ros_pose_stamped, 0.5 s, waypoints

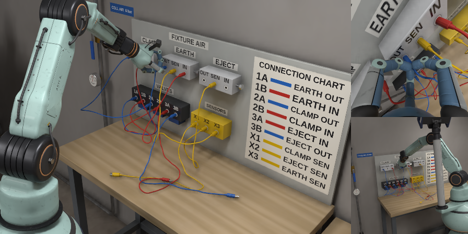R 647 205 324, 78 -15 -61, -63 -20 -75, 2, tips 0 -4 129, 9 8 132, -10 7 132. Base. Camera -397 -860 880, 65 61 -46, 69 -72 0
pose: {position: {x: 0.6469, y: 0.2054, z: 0.3244}, orientation: {x: -0.675, y: 0.591, z: -0.382, w: 0.223}}
gripper: {position: 0.0024}
thumb: {thumb_x: 0.0000, thumb_y: -0.0038, thumb_z: 0.1288}
index: {index_x: 0.0089, index_y: 0.0076, index_z: 0.1316}
middle: {middle_x: -0.0095, middle_y: 0.0075, middle_z: 0.1318}
base: {forward: 0.0000, left: 0.0000, turn_left: 0.000}

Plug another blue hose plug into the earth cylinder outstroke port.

pose: {position: {x: 0.6427, y: 0.2051, z: 0.3233}, orientation: {x: -0.674, y: 0.589, z: -0.385, w: 0.226}}
gripper: {position: 0.0000}
thumb: {thumb_x: 0.0000, thumb_y: -0.0034, thumb_z: 0.1285}
index: {index_x: -0.0005, index_y: -0.0003, index_z: 0.1259}
middle: {middle_x: 0.0003, middle_y: 0.0004, middle_z: 0.1259}
base: {forward: 0.0008, left: 0.0000, turn_left: 0.000}
